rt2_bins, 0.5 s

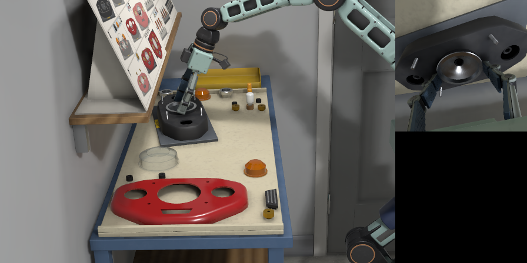R 725 -172 84, 41 8 -91, -18 98 1, 94. Base. Camera 524 1719 809, 7 -91 -40, -100 -6 -5

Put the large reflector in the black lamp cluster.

0 128 129 128 128 127 128 53 128 128 128
